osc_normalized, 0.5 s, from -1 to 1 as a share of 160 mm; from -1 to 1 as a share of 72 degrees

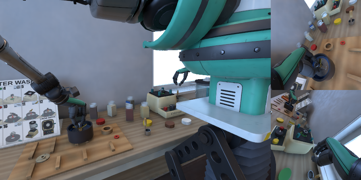R 539 -271 150, 12 24 -96, 42 87 26, 10, tips 15 35 124, 21 59 125, 4 60 125, -12 60 122, -27 62 109. L 364 402 74, 0 1 -100, -73 69 1, 4, tips 15 -32 124, 17 -58 125, 7 -45 63, -10 -42 57, -22 -42 51. Base. Camera -214 372 343, 90 -36 -24, -38 -92 -3

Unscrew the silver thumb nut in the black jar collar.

[0.000, 0.000, 0.000, 0.000, 0.000, 0.000, 0.80, 0.000, 0.000, 0.000, 0.000, 0.000, 0.000, 0.000, 0.000, 0.000, 0.000, 0.000, 0.000, 0.000, 0.000, 0.000, -0.003, 0.005, -0.007, 0.000, 0.002, 0.299, 1.00, -0.002, -0.007, 0.000, 0.001, 0.008, -0.005, 0.000, 0.000, 0.000, 0.003, -0.013, -0.005, 0.000, 0.000, 0.000, 0.000, 0.000, 0.000]
